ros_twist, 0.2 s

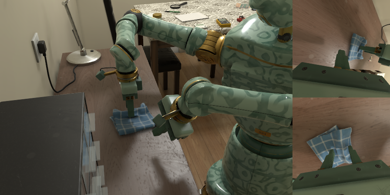R 490 -378 833, -1 0 -100, -70 -72 1, 44. L 567 -212 862, -1 -61 -79, -48 -69 53, 0. Camera 1085 144 1388, -67 -51 -54, -58 81 -4

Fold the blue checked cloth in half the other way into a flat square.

right_twist: {linear: {x: -0.003, y: 0.000, z: -0.036}, angular: {x: 0.00, y: 0.00, z: 0.00}}
right_gripper: {position: 0.044}
left_twist: {linear: {x: 0.000, y: 0.000, z: 0.000}, angular: {x: 0.00, y: 0.00, z: 0.00}}
left_gripper: {position: 0.000}
